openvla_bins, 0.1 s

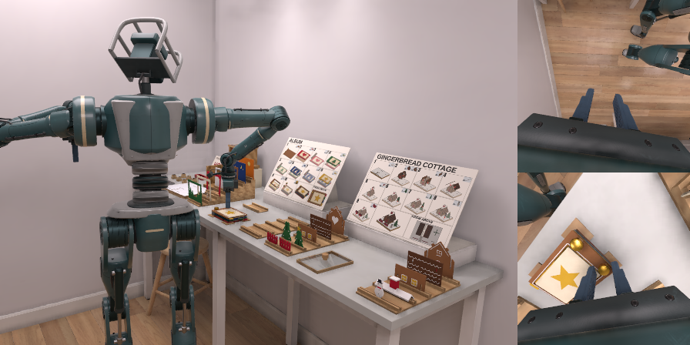R -141 145 1943, -3 98 20, -8 -20 98, 29. L -763 -59 1768, -2 98 19, 41 18 -89, 36. Base. Camera 574, 3 -98 -20

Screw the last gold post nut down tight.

128 128 128 128 128 128 67 128 128 128 128 128 128 83 128 128 128
